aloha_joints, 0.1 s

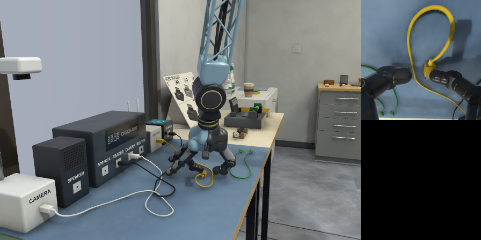R joints -2 57 -20 113 -20 9 17, 619 -243 18, 1 -35 -94, 99 -10 5, 26, tips 0 -26 158, 30 118 163, 0 24 160, -30 123 158. Torso joints 606. Camera 603 678 382, 11 -97 -21, -99 -11 -1
[-0.038, 1.000, -0.354, 1.965, -0.344, 0.151, 0.302, 0.17, 0.000, -0.026, 0.158, 0.030, 0.118, 0.163, 0.000, 0.024, 0.160, -0.030, 0.123, 0.158, 0.606]

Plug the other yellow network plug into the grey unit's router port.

[-0.053, 1.005, -0.367, 1.969, -0.341, 0.142, 0.310, 0.16, 0.000, -0.026, 0.158, 0.030, 0.123, 0.158, 0.000, 0.022, 0.160, -0.030, 0.125, 0.157, 0.606]
